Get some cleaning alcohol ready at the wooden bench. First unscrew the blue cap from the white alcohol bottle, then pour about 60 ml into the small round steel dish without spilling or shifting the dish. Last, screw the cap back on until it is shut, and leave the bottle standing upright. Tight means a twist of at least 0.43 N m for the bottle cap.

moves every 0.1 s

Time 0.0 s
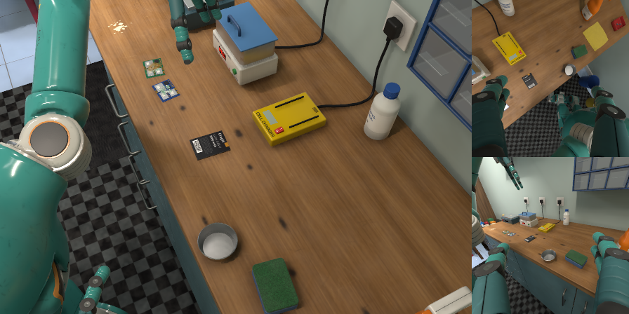C555 R470655301549517586587501450126t500425646i512574647m488574647e428701203 L486628405530591472478477405126t500575645i512426647m488426647e422629445

Lt500499500i500501500m500501500
L503501500t500491500i500509500m500509500
L507504500499501499500t500488500i500512500m500512500
L516508500498503497500t500489500i500511500m500511500
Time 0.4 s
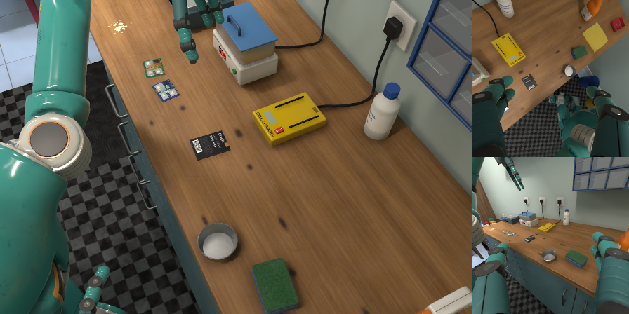C555 R470655301549517586587501450126t500425646i512574647m488574647e428701203 L488629404531590470477477405112t500565646i512436647m488436647e423629445

L524512501497504494500t500492500i500511500m500511500
L534517502496504492500t500493500i500504500m500504500
L542521502495505490500t500495500i500504500m500504500
L546525502494506488500t500500501i500504500m500504500
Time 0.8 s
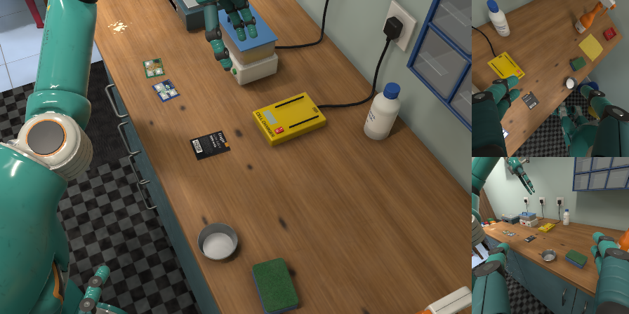C555 R470655301549517586587501450126t500425646i512574647m488574647e428701203 L504637405539584462467474409097t500557646i512443647m488443647e425633447

L548528503494505486500t500485502i500517501m500517501
L548530505494503484500t500498500i500501500m500501500
L546531505494502482500t500486499i500510500m500510500
L543532507494499480500t500506498i500493499m500493499
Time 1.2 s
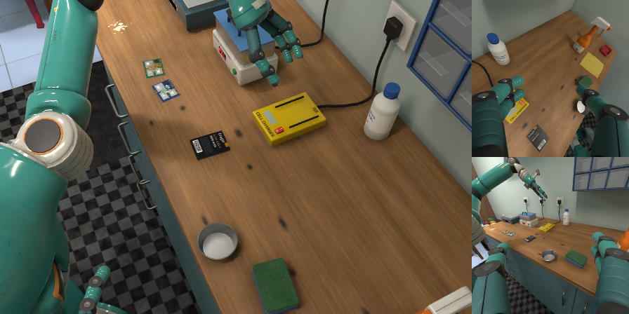C555 R470655301549517586587501450126t500425646i512574647m488574647e428701203 L525649406555569453457475413078t500548647i512452647m488452647e425638448

L541534509495497479500
L539537510496494478500
L537539512496490478500
L530536514498488480500
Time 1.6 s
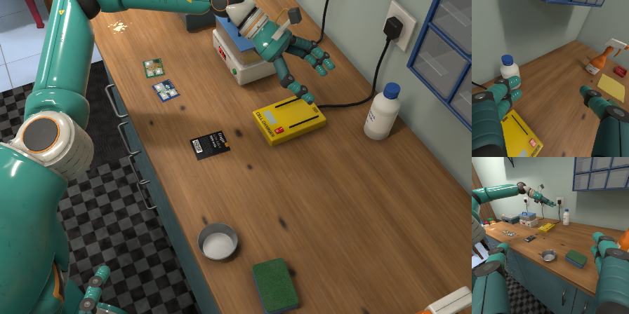C555 R470655301549517586587501450126t500425646i512574647m488574647e428701203 L543666412580543458461484409093t500556646i512446647m488446647e422644450

L523531514500487484500
L519527514501487488500e505491498
L515521511501489490500e511478494
L510513508501492493500e512466489
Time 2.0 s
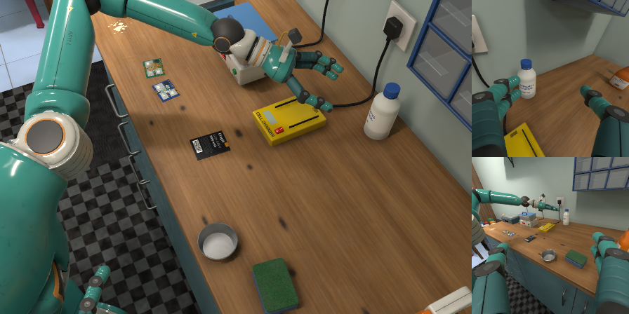C555 R470655301549517586587501450126t500425646i512574647m488574647e428701203 L549675416590531471473490404093t500556646i512445647m488445647e424639449

L506510505501494497500e516464485
L506508504502495498500e516471486
L506508504502495498500e516480489
L506509505501495497500e514488492
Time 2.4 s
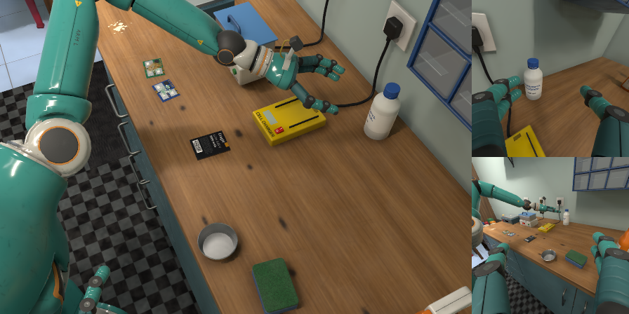C555 R470655301549517586587501450126t500425646i512574647m488574647e428701203 L552678418593529479480492402093t500556646i512445647m488445647e431627444

L506509505501495497500e513493494
L506508505501495498500e512497496
L505508505501494498500
L508512508503492498500
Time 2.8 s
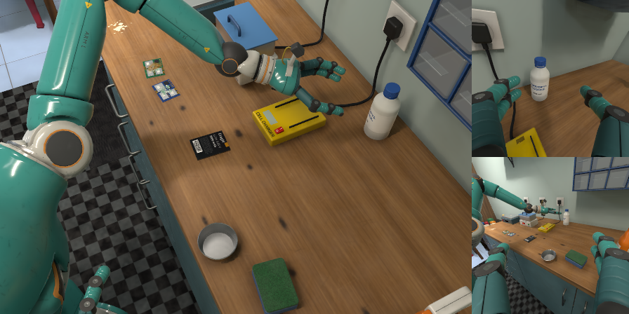C555 R470655301549517586587501450126t500425646i512574647m488574647e428701203 L555682421596526487488494401093t500556646i512445647m488445647e436625441

L512517511504488497500
L512518511504487498500
L509514509503490500500
L504507505502495500500
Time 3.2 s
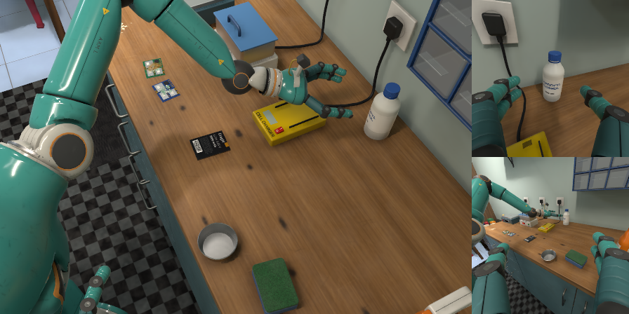C555 R470655301549517586587501450126t500425646i512574647m488574647e428701203 L559689426597524504504500400093t500556646i512445647m488445647e445627440

L501502502
L500500500500499500500
hold
hold
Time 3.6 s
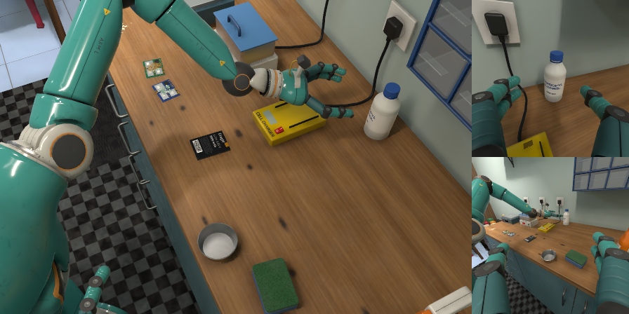C555 R470655301549517586587501450126t500425646i512574647m488574647e428701203 L559689426597524505505500400093t500556646i512445647m488445647e446628440

L501501500t500498500i500501500m500501500
L506504499t500492500i500509500m500509500
L513509498t500493500i500511500m500511500
L524516496t500496500i500505500m500505500
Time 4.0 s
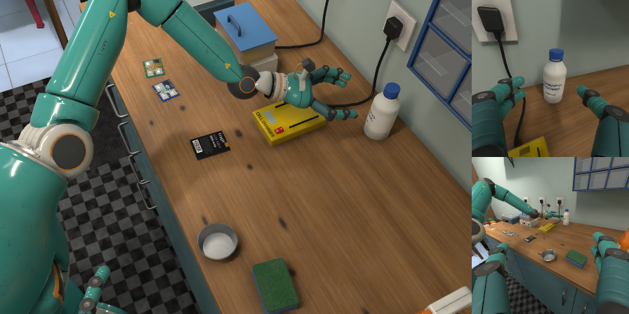C555 R470655301549517586587501450126t500425646i512574647m488574647e428701203 L563692426597524505505500400079t500550646i512454647m488454647e448630441

L532520495i500504500m500504500
L535519496
L534515498t500498500
L529510499t500496500
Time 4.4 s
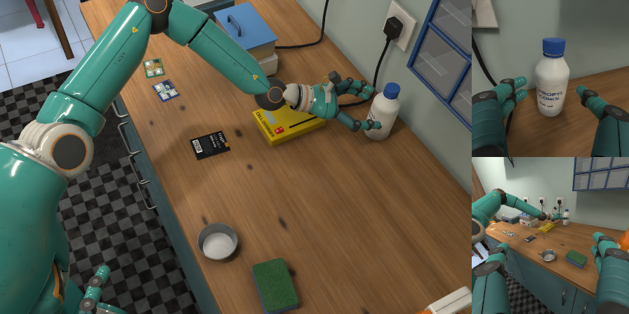C555 R470655301549517586587501450126t500425646i512574647m488574647e428701203 L579700424597524505505500400075t500548646i512456647m488456647e461646441

L523506501t500498500i500502500m500502500
L516503501t500490500i500509500m500509500
L509502500t500497500i500503500m500503500
L504501500t500499500i500498500m500498500
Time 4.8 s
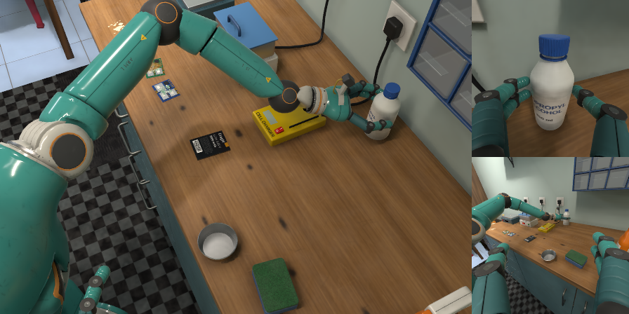C555 R470655301549517586587501450126t500425646i512574647m488574647e428701203 L584701424597524505505500400065t500542646i512460647m488460647e464650440

Lt500503500
hold
Lt500496500i500505500m500505500
Lt500488500i500512500m500512500
Lt500488500i500512500m500512500
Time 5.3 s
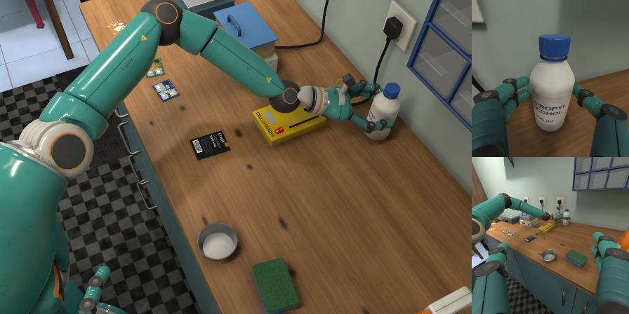C555 R470655301549517586587501450126t500425646i512574647m488574647e428701203 L584701425597524505505500400062t500540646i512461647m488461647e464650440

Lt500488500i500512500m500512500
Lt500493498i500505499m500505499
Lt500476493i500518496m500518496
Lt500461484i500529491m500530491
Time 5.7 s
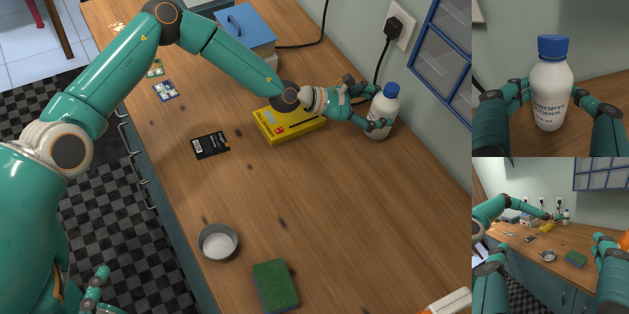C555 R470655301549517586587501450126t500425646i512574647m488574647e428701203 L584701425597524505505500400053t500536646i512466647m488466647e464650440

Lt500457480i500534488m500534488
Lt500456480i500535487m500536487
L500500500t500457481
Li500536487
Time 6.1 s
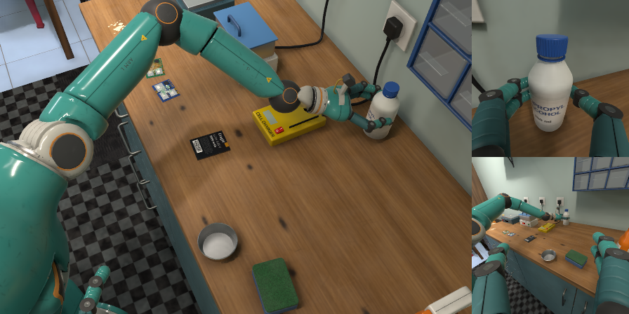C555 R470655301549517586587501450126t500425646i512574647m488574647e428701203 L584701425597524505505500400051t500534645i512466647m488466647e464650440

hold
hold
R503499502502501505500t500508500i500492500m500492500 L500498500
R507498504504502511500t500512500i500488500m500488500 L500496500
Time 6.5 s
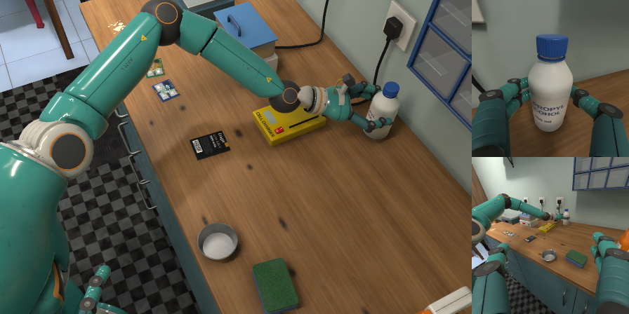C555 R471654302549517586587504450126t500427646i512572647m488572647e428701204 L584701425597524505505500400051t500534645i512466647m488466647e464650440

R513497508507503520500t500511500i500489500m500489500 L499491499500501500500
R518495511511505528500t500509499i500490499m500490499 L497487496501502500500
R522494515513507536500t500507500i500489500m500489500 L494483493502504499500
R524494518514509541500t500506500i500489500m500489500 L491480490502505499500
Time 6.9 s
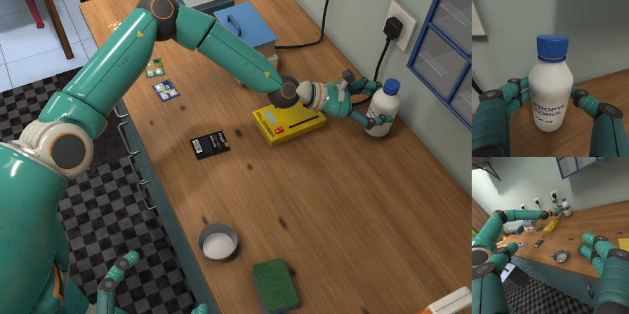C555 R479652307546525585569551448096t500442646i512555647m488555647e441694212 L582695422597524502501502400051t500534645i512466647m488466647e461645441

R524493520514510543500t500506500i500488500m500488500 L488478487503507499500
R523494521513512543500t500507500i500489500m500489500 L485479483504509499500
R521495523512514543500t500507500i500489500m500489500 L481483480505512499500
R519495524510516544500t500508500i500488500m500488500e526477530 L478486478506514499500
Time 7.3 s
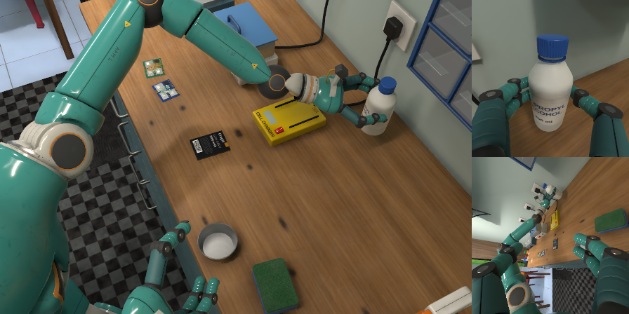C555 R488651316541536584521586453078t500448646i512543647m488543647e450687220 L576687416597522491489507401051t500534645i512466647m488466647e456639441

R517495524509518543500t500509500i500495500m500495500e524476531 L476491477506515499500
R516496525508520541500t500509500i500495500m500495500e521475531 L475495476506516498500
R515497525507522540500t500509500i500497500m500497500 L475498474507517498500
R513497524506524539500t500505500i500499500m500499500 L475499474507517498500
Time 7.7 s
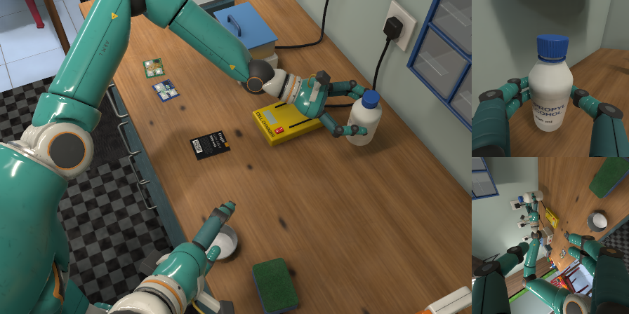C555 R495649327536551578454582467060t500459646i512536647m488536647e459677234 L566684404593522471467517407051t500534645i512466647m488466647e449633441

R511497523505527537500t500510498i500490498m500490498 L474500474507518498500
R510497523504529536500t500503500i500499500m500499500 L474500473507518498500
R509497522504531534500t500509499i500494499m500494499 L474500473507518498500
R508497520503533532500t500499501i500503501m500503501 L474500472507518497500
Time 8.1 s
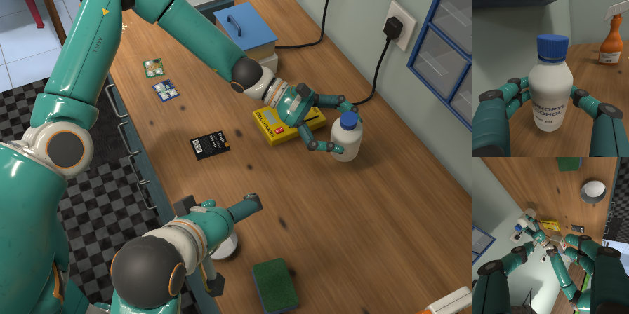C555 R499649336534566566411545501048t500466645i512531646m488531646e464664247 L554684392583523450445527421051t500534645i512466647m488466647e445630442

R507496518503535529500t500499500e504475534 L474500472507519497500
R506495517503537527500 L474500472507519498500
R506494515504539524500i500502500m500502500 L475500473507518498500e497494498
R505493513504541522500e496470524 L475499472507518498500
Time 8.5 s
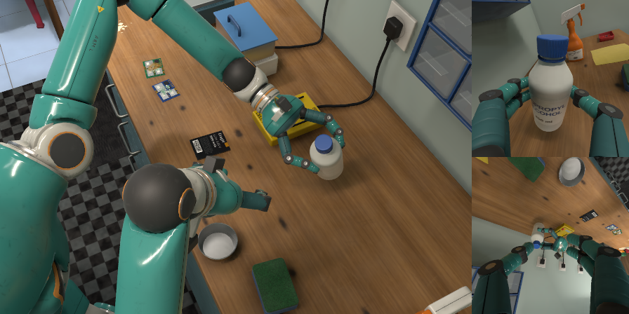C555 R502647343536578550415507552051t500465645i512533647m488533647e465653261 L542684380568526432427537442051t500534645i512466647m488466647e443627440

R504492511505543519500e494465521 L474499472507518498500
R504492510505543516500e492463520 L475500473507518498500e501494497
R506499510504538513500e492473520 L477499474507517497500e502495494
R509508510504531510500 L479500476506515498500e502495494
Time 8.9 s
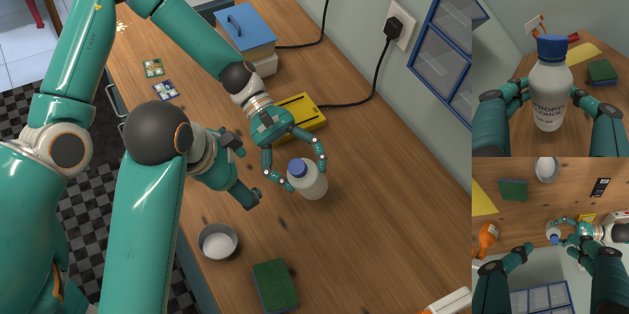C555 R504645347541586532461485591052t500465645i512534647m488534647e462639271 L531684368549532419417544467051t500534645i512466647m488466647e444624439

R512516510503520506500 L483499480505513499500
R513522509501511503500 L486499485504510499500
R511521506500505501500 L490499490503507499500
R507515504 L494499493501505499500
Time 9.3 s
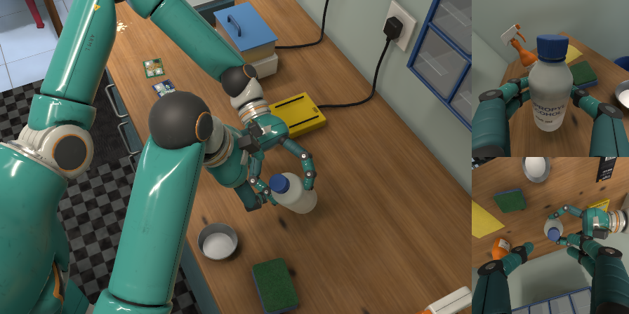C555 R509653351541588525482481597052t500465645i512534647m488534647e461641276 L524684361537536415414547482051t500534645i512466647m488466647e445623437

R503508502
R501503501
hold
hold
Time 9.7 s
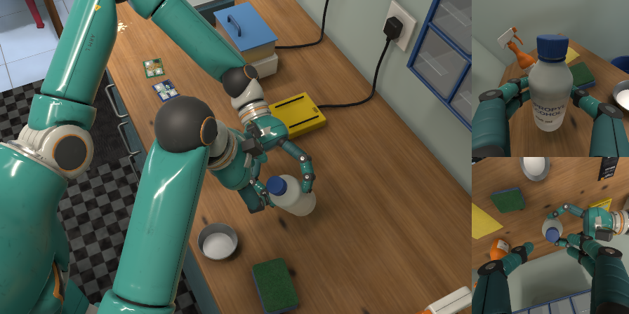C555 R510655351542587525482481596052t500465645i512534647m488534647e461642277 L524684360536536414414548484051t500534645i512466647m488466647e445623437

R502504502t500504500i500496500m500496500
R505510504t500505500i500495500m500495500
R509517507501500499500i500495500m500495500
R512521508t500504499i500496499m500496499
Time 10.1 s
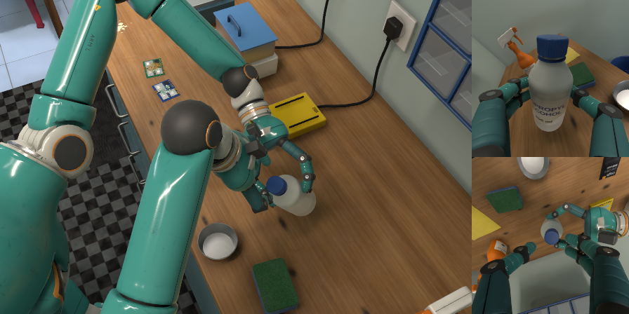C555 R512659353542587525481481596044t500469645i512530647m488530647e462644277 L524684360536536414414548484051t500534645i512466647m488466647e445623437

R512522508t500514496i500489497m500489497
R509519507t500504499i500497499m500497499
R506513504t500498501i500501501m500501501
R504508502
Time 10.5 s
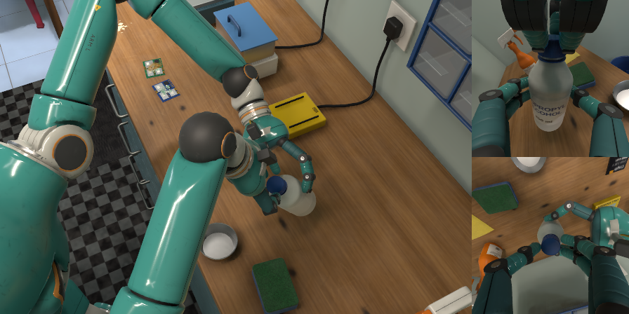C555 R517668356542587526481481596035t500474644i512526646m488526646e462649280 L524684360536536414414548484051t500534645i512466647m488466647e445623437

R502504501i500503501m500503501
Rt500498501
hold
Rt500504500i500496500m500496500
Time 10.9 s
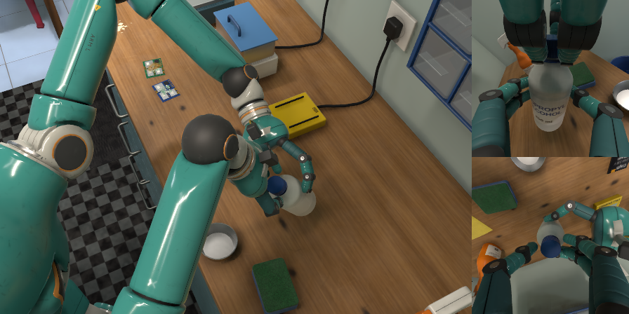C555 R517668356543587526481481596040t500471646i512528647m488528647e462649280 L524684360536536414414548484051t500534645i512466647m488466647e445623437

Rt500505500i500495500m500495500
Rt500505500i500495500m500495500
Rt500505500i500495500m500495500
Rt500505500i500495500m500495500
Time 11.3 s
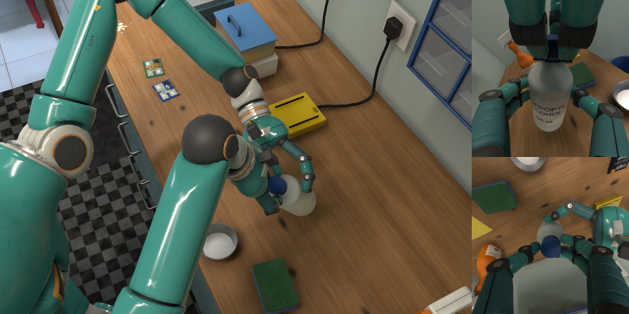C555 R517668356543587526481481596029t500477646i512522647m488522647e462649280 L524684360536536414414548484051t500534645i512466647m488466647e445623437

Rt500505500i500495500m500495500
Rt500500499i500495500m500500499
Rt500499500i500495500
Rt500509497i500495498m500493498
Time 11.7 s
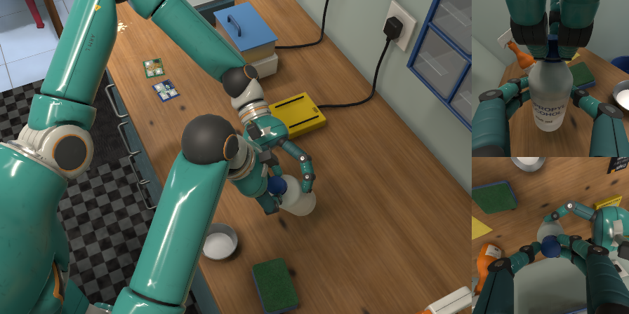C555 R517668356543587526481481596026t500477646i512518647m488522646e462649280 L524684360536536414414548484051t500534645i512466647m488466647e445623437

Rt500526490i500485494m500481494
Rt500529487i500482492m500479493
R500500500499498499500t500530484i500479490m500475490
R500500500495488496500t500529485
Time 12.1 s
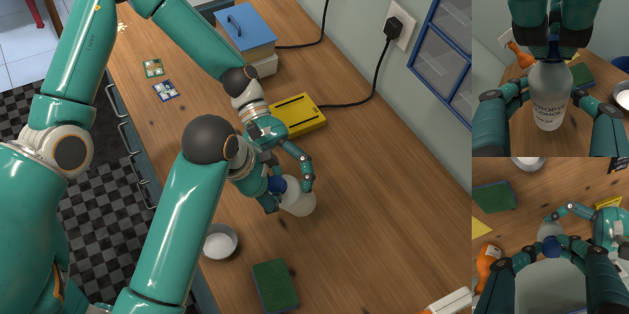C555 R517668356543587526480481596021t500481645i512517646m488521646e462649280 L524684360536536414413548484051t500534645i512466647m488466647e445623437

R500500500490480494500t500532483i500476489m500471488
R500500500492484496500t500535480i500473487m500469486 L499500500501500500500
Rt500538476i500471485m500466483
R500499500
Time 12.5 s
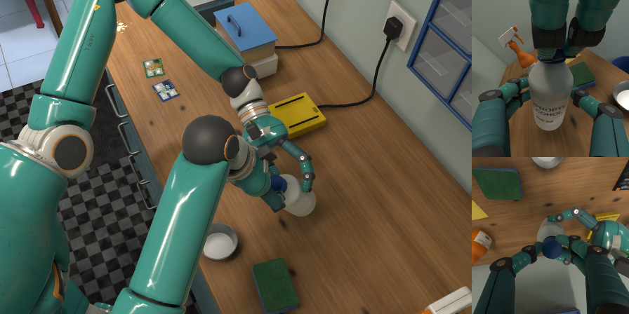C555 R517668356542587526461491592020t500482645i512516646m488521646e462648279 L524684361537536414414547483051t500534645i512466646m488466646e445623437

hold
Rm500465483
hold
R500500500497494498500
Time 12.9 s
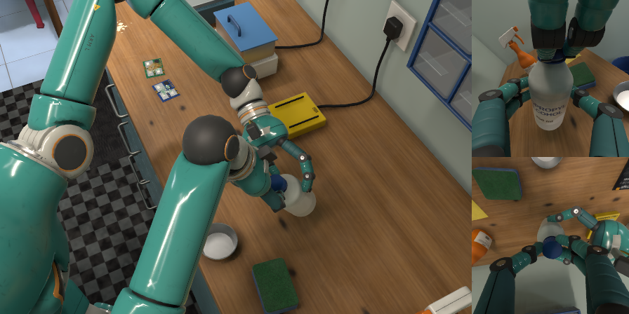C555 R517668356542587526462491592020t500482644i512516646m488521646e462648279 L524684360537536414414547483051t500534645i512466646m488466646e445623437

R500500500492484495500
R500499500491483495500
R500499500495490497500
hold
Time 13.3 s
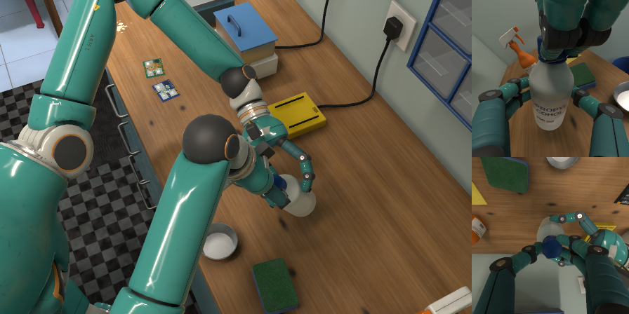C555 R517668356542587526447501585020t500482645i512517646m488520646e462647279 L524684360537536414414548482050t500535645i512467646m488467646e445623437

hold
R500500499495489497500
R500500499491482495500
R500500500493486496500
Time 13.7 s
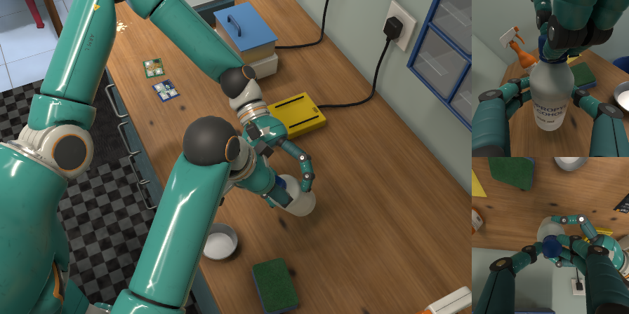C555 R517668356542587526437507577020t500482645i512517646m488520646e462647278 L524684360538536414414548482051t500535645i512467646m488468646e445623438

hold
L499500500502503500500
L499500500502504501500
Rt500537477i500469484m500467483
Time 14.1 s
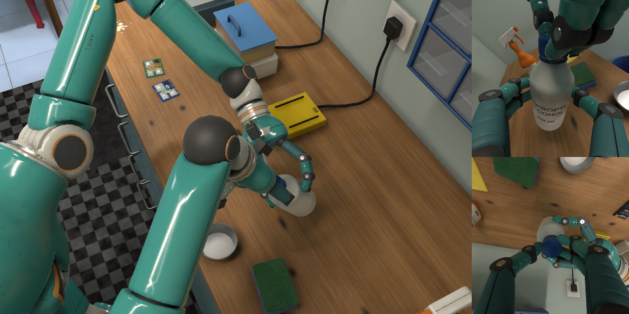C555 R517668356542587526434509575020t500482645i512518646m488520646e462647279 L524684360536536414414548483050t500535645i512467646m488468646e445623437

hold
R500500500498496498500
R500500500494489496500
R500499500491483495500
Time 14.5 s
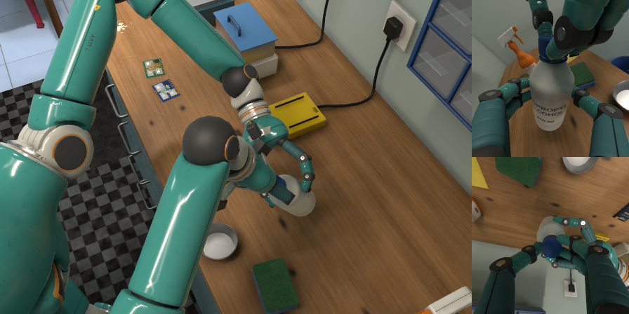C555 R517668356543587526430513571020t500482645i512517646m488520646e462646278 L524684360536536414413547484050t500535645i512467646m488468646e445623437

R500499500493487496500
R500500500497494498500
hold
hold
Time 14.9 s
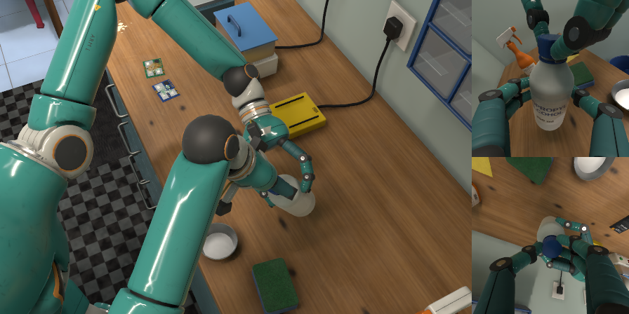C555 R517668356543587526423519561020t500482645i512517646m488520646e462646278 L524684360535537414413547485050t500535645i512467646m488467646e445623437

Rt500520491i500484494m500482493
Rt500499500i500499500m500499500
Rt500499500i500501500m500501500
Rt500498500i500502500m500502500
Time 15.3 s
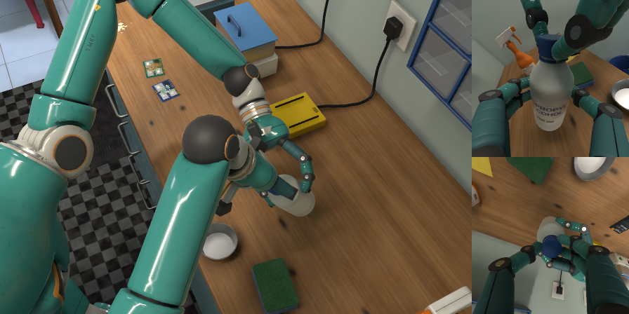C555 R517668356543587526423519561024t500479645i512519646m488521647e462646278 L524684361534537414413547486050t500535645i512467646m488467646e445623437

Rt500498500i500503500m500503500
Rt500494500i500507500m500506500
Rt500493500i500508500m500506500
Ri500507500m500503500 L500499500500499499500
